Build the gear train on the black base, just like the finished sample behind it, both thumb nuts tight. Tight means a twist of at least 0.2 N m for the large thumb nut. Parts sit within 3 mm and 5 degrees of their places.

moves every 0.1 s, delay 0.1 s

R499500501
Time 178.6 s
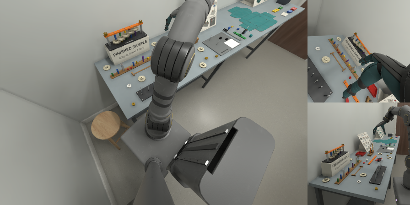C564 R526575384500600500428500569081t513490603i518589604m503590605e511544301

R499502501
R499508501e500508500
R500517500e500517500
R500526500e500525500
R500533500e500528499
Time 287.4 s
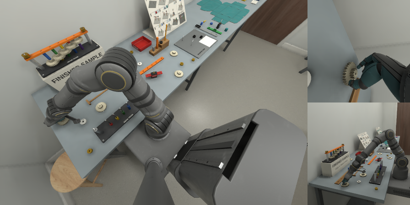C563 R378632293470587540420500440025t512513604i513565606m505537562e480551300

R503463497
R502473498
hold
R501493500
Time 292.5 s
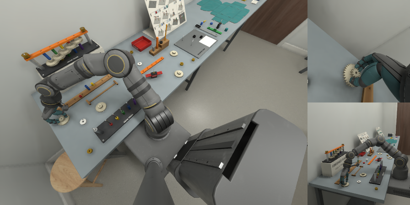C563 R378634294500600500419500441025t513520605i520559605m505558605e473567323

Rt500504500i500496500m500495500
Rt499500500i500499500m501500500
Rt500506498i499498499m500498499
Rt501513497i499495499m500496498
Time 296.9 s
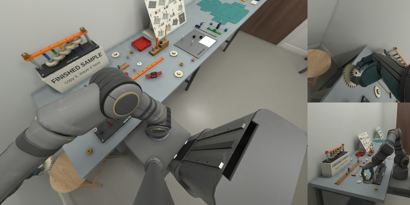C563 R404604245500600500424500565019t513524604i520555605m505555605e485549285

B500450501
B499442501
B499437501
B499434500
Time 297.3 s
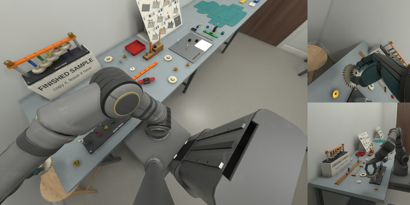C564 R407603246500600500424500565019t513524604i520555605m505555605e488547287

B500435500
B500440501
B500447501
B500457500
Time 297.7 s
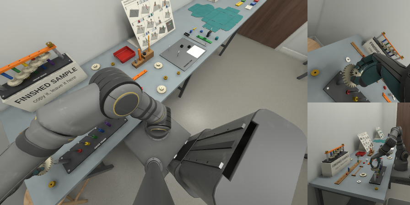C563 R403601247500600500424500565019t513524604i520555605m505555605e483545287

B500469500
B500483500
hold
Rt501510497
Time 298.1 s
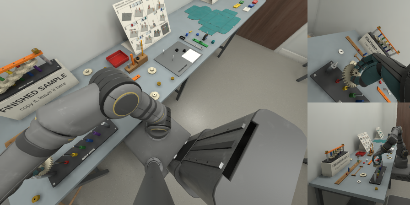C564 R402602239500600500424500565019t513524604i520555605m505555605e480547278

hold
hold
hold
R501511502
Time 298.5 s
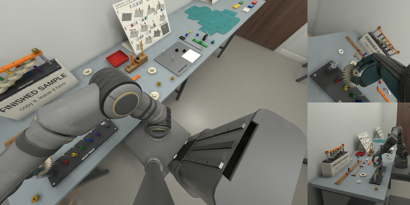C564 R404602241500600500425500566019t513524604i520555605m505555605e483547279

R502520502
R502521502
hold
hold
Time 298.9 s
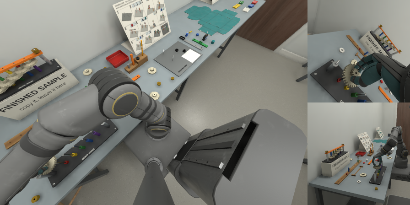C564 R402607239500600500424500565019t513524604i520555605m505555605e480547278

hold
hold
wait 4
R500500501
R500502501501500501500
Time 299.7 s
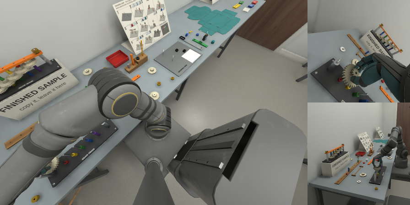C564 R405608242500600500425500566019t513524604i520555605m505555605e483547279

R500504501
R500505501
R500506502
R500506502
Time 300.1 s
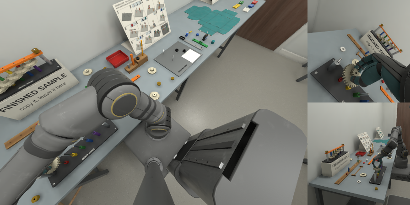C564 R404610241499600501425499566019t513524604i520555605m505555605e482547279

R500506502
R501505501
R501504501
hold
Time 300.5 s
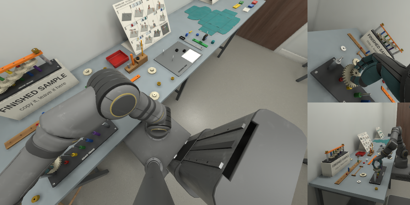C564 R402612239499600501424499565019t513524604i520555605m505555605e479548277

R500501501
hold
R500500501
hold
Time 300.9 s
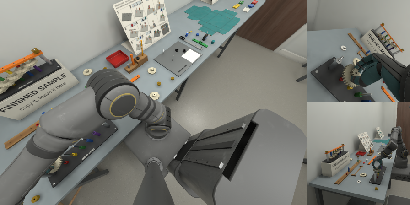C564 R402612239499600501424499565019t513524604i520555605m505555605e479548277

hold
R500514501
R500528501
R500539501
R501540501
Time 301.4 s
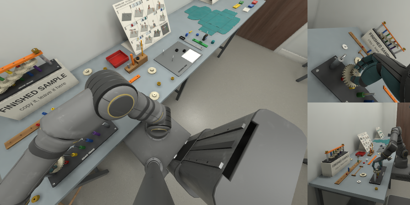C564 R402619239499600501424499565019t513524604i520555605m505554605e477549277

R501531501
R500520501
R500510501
hold
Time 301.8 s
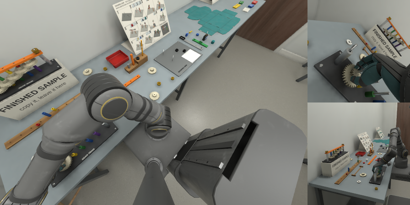C564 R404626242499600501425499566019t513523604i520555605m505554605e477550278

hold
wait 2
Rt501505499i499497499m500498499
R500498501t501500500i500499500m500499500
Rt500499500i500501500m500501500
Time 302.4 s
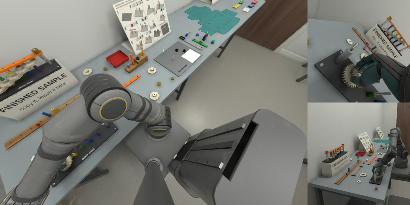C564 R402627239499600501424499565019t513523604i520555605m505555605e474550276

R501497501t500499500i500502500m500502500
R501497501t500498500i500503500m500503500
R501495501t500497500i500503500m500503500
R500488501t500493500i500507500m500508500
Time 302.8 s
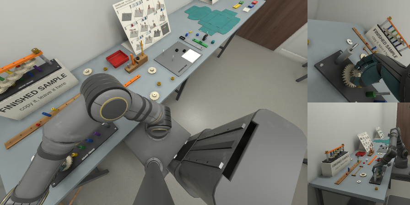C564 R405626242499600501425499566024t513521604i520558605m505557605e477550278

R500478501t500494500
R500463502i500504500m500505500
R499453504500501500500m500501500
R491453513500504500500
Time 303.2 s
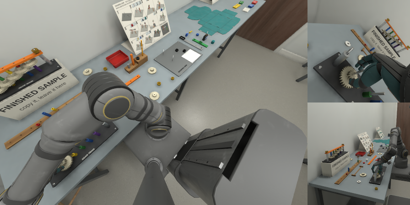C564 R404619242499600501425499566037t513515604i521564605m505564605e481548279

R482463524500507500500
R472484537500510500500
R465504546499511500500
R461518551499511500500
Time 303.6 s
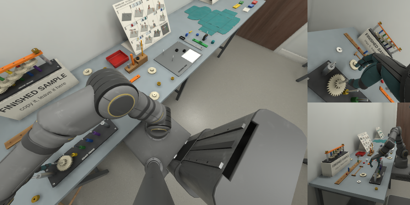C564 R396609246499600501429499570037t513515604i521564605m505564605e476549279

R460525552499511500500
R465532546500511500500e471518512
R473537536500510500500
R483534523
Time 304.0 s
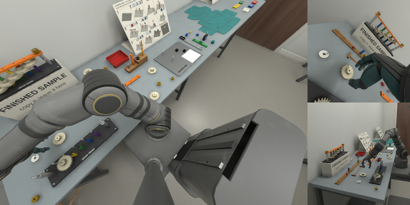C564 R384617260500600500437500578037t513515604i521564605m505564605e468554282

R492525512
R497514506
hold
hold
